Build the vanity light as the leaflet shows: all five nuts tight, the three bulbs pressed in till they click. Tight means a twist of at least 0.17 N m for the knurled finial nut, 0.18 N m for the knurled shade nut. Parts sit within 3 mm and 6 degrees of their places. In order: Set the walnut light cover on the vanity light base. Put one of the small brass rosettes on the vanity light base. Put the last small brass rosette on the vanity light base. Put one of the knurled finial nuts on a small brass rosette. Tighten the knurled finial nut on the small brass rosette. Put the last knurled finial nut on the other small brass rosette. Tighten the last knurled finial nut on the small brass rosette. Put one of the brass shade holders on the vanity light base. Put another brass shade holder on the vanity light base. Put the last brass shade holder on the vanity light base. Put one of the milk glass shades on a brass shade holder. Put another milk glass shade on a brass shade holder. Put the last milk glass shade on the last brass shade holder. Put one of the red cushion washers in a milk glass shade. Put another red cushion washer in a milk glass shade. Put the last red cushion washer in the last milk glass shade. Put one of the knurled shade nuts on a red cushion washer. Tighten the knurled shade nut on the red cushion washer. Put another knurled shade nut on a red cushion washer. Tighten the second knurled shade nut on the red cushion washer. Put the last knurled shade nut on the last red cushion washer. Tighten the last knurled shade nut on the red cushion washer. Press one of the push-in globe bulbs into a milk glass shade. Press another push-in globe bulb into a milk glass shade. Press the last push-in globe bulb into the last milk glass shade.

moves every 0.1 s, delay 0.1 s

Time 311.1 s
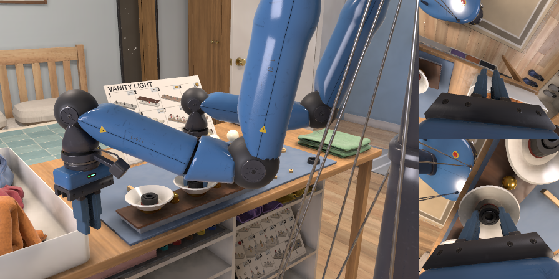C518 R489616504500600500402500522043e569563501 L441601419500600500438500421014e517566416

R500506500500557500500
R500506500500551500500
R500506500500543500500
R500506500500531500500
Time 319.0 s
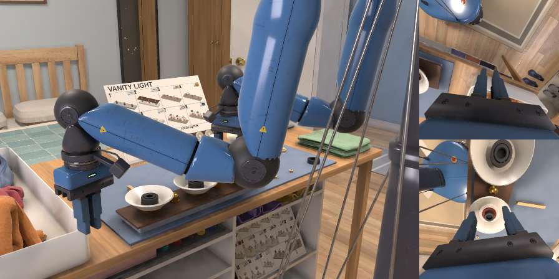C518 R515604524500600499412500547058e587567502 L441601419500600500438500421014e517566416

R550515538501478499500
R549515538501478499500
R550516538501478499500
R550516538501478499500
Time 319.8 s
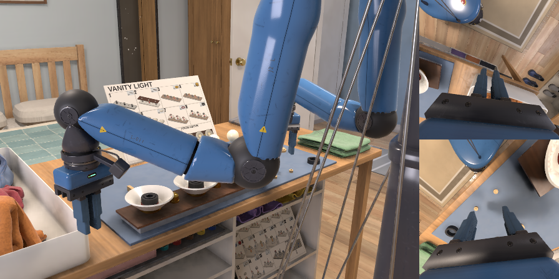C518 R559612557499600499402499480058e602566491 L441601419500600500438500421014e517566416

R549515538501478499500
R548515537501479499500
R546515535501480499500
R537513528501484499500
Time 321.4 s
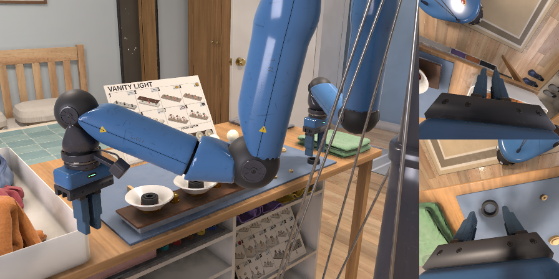C518 R592621582501600500423501436058e595567502 L441601419500600500438500421014e517566416

R499523499
R499523499
R500519499
R500513500
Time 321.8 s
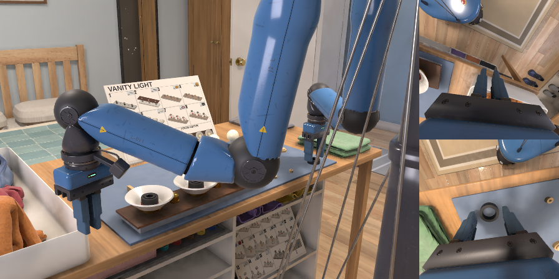C518 R591626581501600500423500436058e595567502 L441601419500600500438500421014e517566416

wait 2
R500506500500500500460
R500506500500500500460
R500506500500500500460
hold
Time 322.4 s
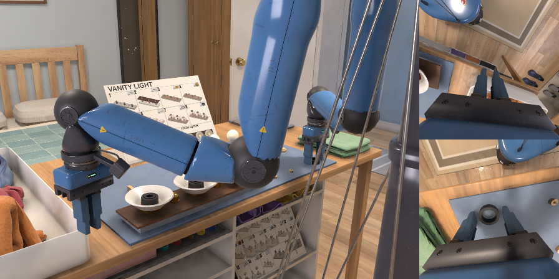C518 R591628581501600500423500436058e595567502 L441601419500600500438500421014e517566416

hold
R500505500500500500460
R500505500500500500490
R500506500500500500490
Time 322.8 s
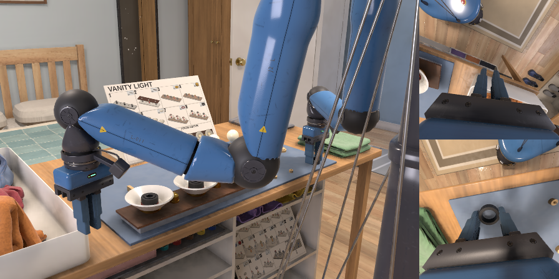C518 R591628581501600500423500436043e595567502 L441601419500600500438500421014e517566416

R500506500500500500490
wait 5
R499500498500497500500
R495494496500492500500
R487494489500481500500
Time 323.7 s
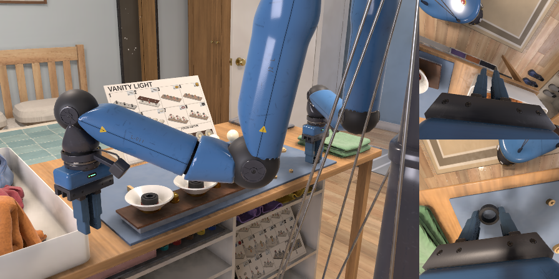C518 R591626581501600500426501433043e595567501 L441601419500600500438500421014e517566416

R479496481500469500500
R471496475500458500500
R465495470499450501500
R463494468499447501500
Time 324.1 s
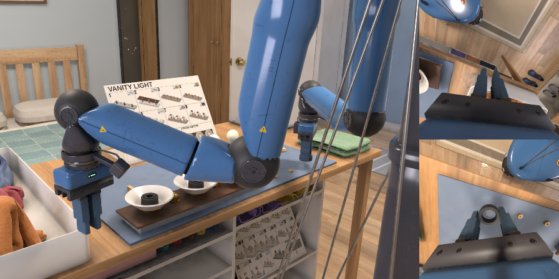C518 R580622572501600501471501404043e597567495 L441601419500600500438500421014e517566416

R463494468499446500500
R463494468500446500500
R463495468499447501500
R463495469499447501500
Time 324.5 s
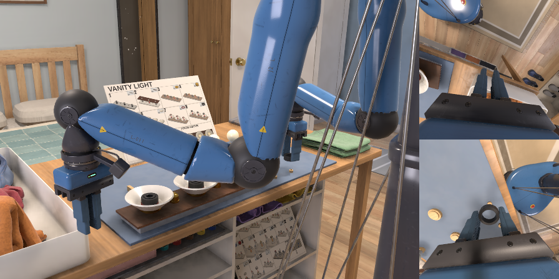C518 R563616557501600501551500414043e602566488 L441601419500600500438500421014e517566416

R463494469499446501500
R463494468499446501500
R462494468499446501500
R462494468499446500500
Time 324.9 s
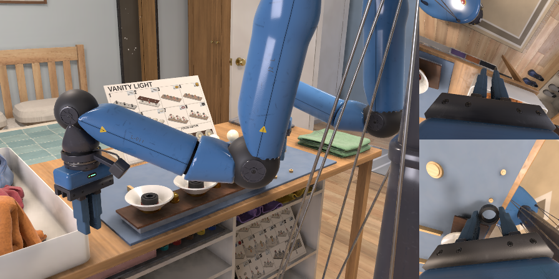C518 R547611543500600501598500480043e606566490 L441601419500600500438500421014e517566416

R463494469499447500500
R465495471499451501500
R468497473499455501500
R474502478499462500500
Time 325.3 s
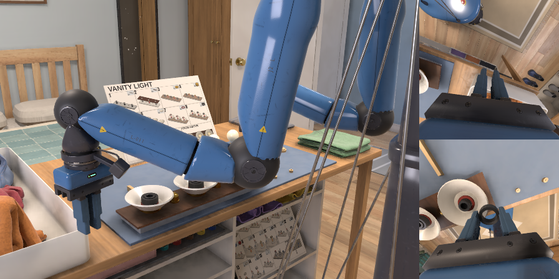C518 R531606530500600501583500556043e603567497 L441601419500600500438500421014e517566416

R480509484499470500500
R489513491499482501500
R496515497500492501500
hold
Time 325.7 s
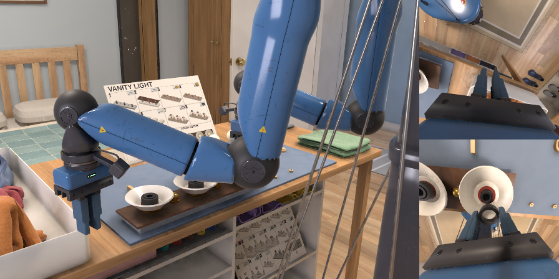C518 R524608524500600500556500583043e599567499 L441602419500600500438500421014e517566416

hold
R500506500500500500500
hold
hold
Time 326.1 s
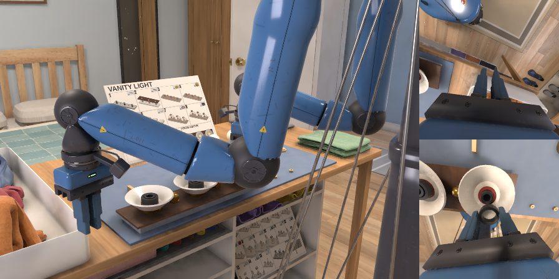C518 R524609524500600500555500584043e599567499 L441601419500600500438500421014e517566416

hold
hold
R494507504
R488508509
R486510511
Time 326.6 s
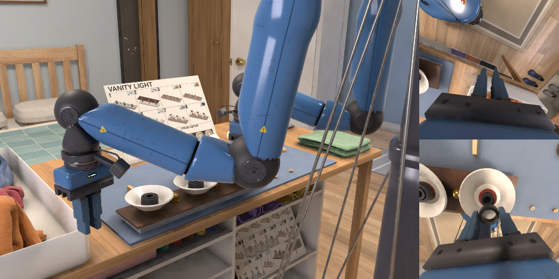C518 R522609525500600500555500584043e598567500 L441601419500600500438500421014e517566416

R486512510
R492514506
R497515502
R500514500
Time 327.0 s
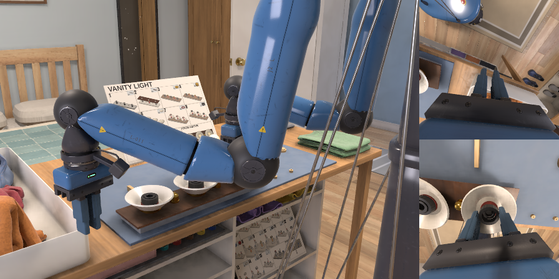C518 R518612528500600500555500584043e592567502 L440602419500600500438500421014e517566416

R501514500
R501512500
hold
R500508500
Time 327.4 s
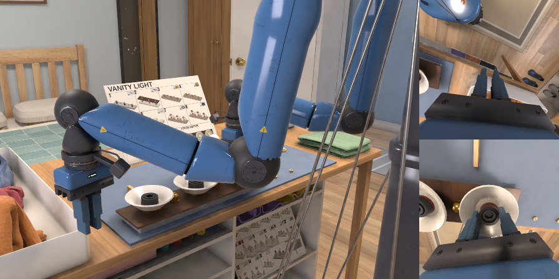C518 R518614528499600500555500584043e593567501 L441601419500600500438500421014e517566416

hold
R500508500500504500500
R500508500500525500500
R500508500500547499500
R500508500500556499500
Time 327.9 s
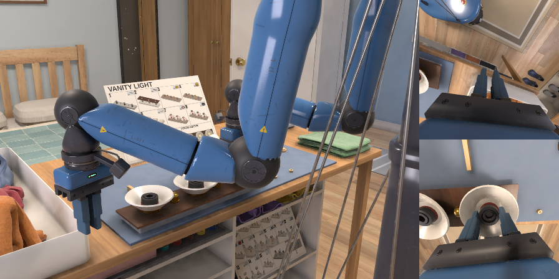C518 R518614528499600500575500566043e593567501 L441601419500600500438500421014e517566416

R500508500500559500500
R500508500499559500500
R500508500499559500500
R499508500500559500500
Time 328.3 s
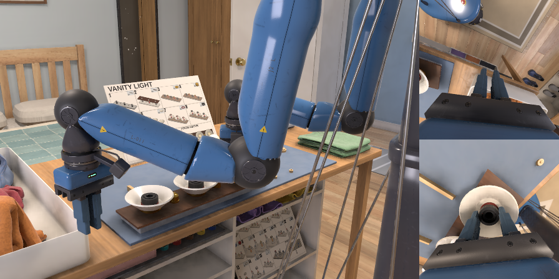C518 R518615528500600500599500483043e593567501 L441601419500600500438500421014e517566416

R499508500500558500500
R499507500500558500500
R499507500500559500500
R499507500500559501500
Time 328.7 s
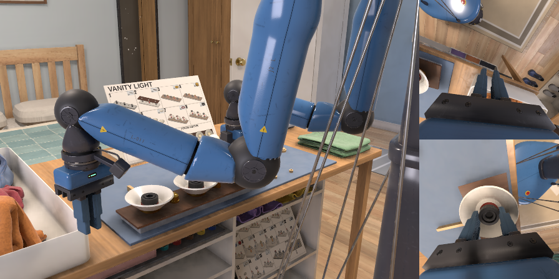C518 R518615528500600501549500413043e592567501 L441601419500600500438500421014e517566416

R499507500500559501500
R499507500500559500500
R499507501500559500500
R499507501500559501500
